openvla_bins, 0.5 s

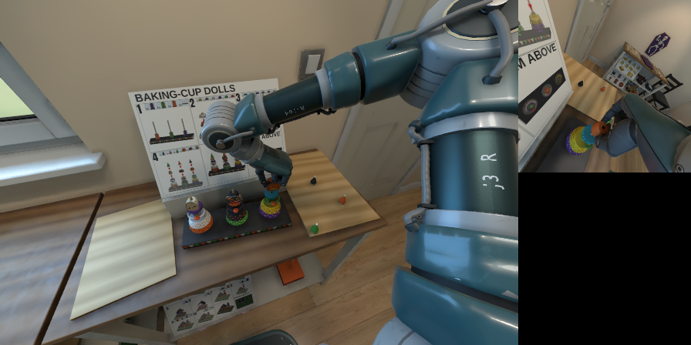R 39 25 477, 2 69 72, 98 -17 13, 13, tips 14 26 125, 15 64 126, 6 44 66, -10 41 59, -22 41 53. Base. Head -14 43. Camera 1281, 0 -73 -69

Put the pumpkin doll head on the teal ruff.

129 137 136 128 128 128 0 129 128 128 128 128 128 128 128 128 128 128 128 128 128 128 128 128 128 128 128
